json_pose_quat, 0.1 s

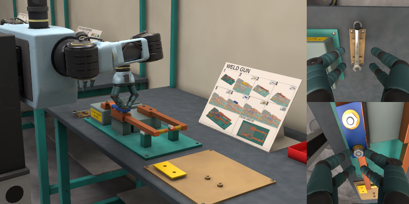R 425 64 130, -6 -16 -99, 95 -30 0, 20, tips 19 -18 131, 19 18 131, -19 13 129, -19 -13 129. L 449 425 130, 3 3 -100, 11 99 3, 49, tips 19 33 131, 19 -32 131, -19 -32 131, -19 33 131. Base. Camera -523 -1290 611, 60 75 -27, 78 -63 1
{"right": {"position": [0.425, 0.064, 0.130], "rotation": [0.049, 0.803, 0.590, -0.070], "gripper": 0.020, "thumb": [0.019, -0.018, 0.131], "index": [0.019, 0.018, 0.131], "middle": [-0.019, 0.013, 0.129], "ring": [-0.019, -0.013, 0.129]}, "left": {"position": [0.449, 0.425, 0.130], "rotation": [0.016, 0.053, 0.998, 0.014], "gripper": 0.049, "thumb": [0.019, 0.033, 0.131], "index": [0.019, -0.032, 0.131], "middle": [-0.019, -0.032, 0.131], "ring": [-0.019, 0.033, 0.131]}, "base": [0.000, 0.000, 0.000]}

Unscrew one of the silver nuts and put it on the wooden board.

{"right": {"position": [0.416, 0.070, 0.129], "rotation": [0.025, 0.954, 0.287, -0.083], "gripper": 0.019, "middle": [-0.019, 0.018, 0.131], "ring": [-0.019, -0.017, 0.131]}, "left": {"index": [0.019, -0.033, 0.131], "middle": [-0.019, -0.033, 0.131]}}
